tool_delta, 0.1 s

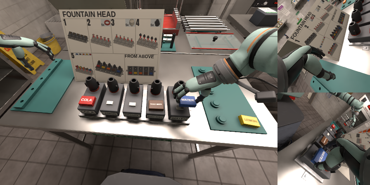R 154 302 187, 0 100 0, -100 0 9, 45, tips 13 9 105, 17 67 105, 4 68 105. L -379 250 334, 1 100 0, -65 1 -76, 63, tips 13 -1 105, 18 -77 106, 4 -77 105. Base. Head 5 37. Camera 403, -2 81 59, 100 2 0

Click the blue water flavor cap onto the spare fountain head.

R507514504499500500485t501529493i501480496m500489498 L500500500500500500499t500501500i500500500m500500500 B500500500
